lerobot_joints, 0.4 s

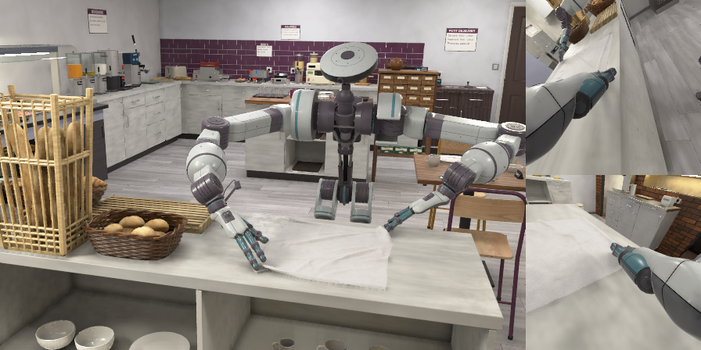R joints -66 141 78 59 132 -48 -25, 917 -217 911, -21 31 -93, 82 57 0, 36, tips 73 128 92, 38 177 119, 6 191 125. L joints 94 81 -79 117 106 -52 -44, 567 330 904, 0 0 -100, -34 94 0, 36, tips 73 -128 92, 38 -177 120, 6 -191 125. Torso joints 437. Camera 2397 190 1599, -94 -23 -27, -24 97 1
{"right_j1.pos": -66.0, "right_j2.pos": 141.2, "right_j3.pos": 77.9, "right_j4.pos": 59.5, "right_j5.pos": 131.7, "right_j6.pos": -48.2, "right_j7.pos": -25.2, "right_grip.pos": 30, "right_thumb_x.pos": 72.8, "right_thumb_y.pos": 128.0, "right_thumb_z.pos": 91.6, "right_index_x.pos": 37.9, "right_index_y.pos": 177.4, "right_index_z.pos": 119.4, "right_middle_x.pos": 6.4, "right_middle_y.pos": 190.6, "right_middle_z.pos": 125.1, "left_j1.pos": 94.2, "left_j2.pos": 80.7, "left_j3.pos": -79.3, "left_j4.pos": 117.0, "left_j5.pos": 106.3, "left_j6.pos": -51.6, "left_j7.pos": -43.8, "left_grip.pos": 30, "left_thumb_x.pos": 73.0, "left_thumb_y.pos": -127.9, "left_thumb_z.pos": 91.9, "left_index_x.pos": 37.8, "left_index_y.pos": -177.1, "left_index_z.pos": 119.7, "left_middle_x.pos": 6.1, "left_middle_y.pos": -190.6, "left_middle_z.pos": 124.9, "t1.pos": 437.4}

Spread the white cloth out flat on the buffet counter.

{"right_j1.pos": -67.1, "right_j2.pos": 142.9, "right_j3.pos": 79.1, "right_j4.pos": 53.8, "right_j5.pos": 133.1, "right_j6.pos": -51.1, "right_j7.pos": -28.5, "right_grip.pos": 29, "right_thumb_x.pos": 72.5, "right_thumb_y.pos": 128.6, "right_thumb_z.pos": 91.9, "right_index_x.pos": 37.1, "right_index_y.pos": 176.6, "right_index_z.pos": 119.8, "right_middle_x.pos": 6.0, "right_middle_y.pos": 189.8, "right_middle_z.pos": 126.1, "left_j1.pos": 93.6, "left_j2.pos": 83.4, "left_j3.pos": -78.9, "left_j4.pos": 118.2, "left_j5.pos": 107.6, "left_j6.pos": -52.0, "left_j7.pos": -45.7, "left_grip.pos": 29, "left_thumb_x.pos": 73.0, "left_thumb_y.pos": -127.9, "left_thumb_z.pos": 92.1, "left_index_x.pos": 37.9, "left_index_y.pos": -177.2, "left_index_z.pos": 119.5, "left_middle_x.pos": 6.1, "left_middle_y.pos": -187.9, "left_middle_z.pos": 127.1, "t1.pos": 437.3}
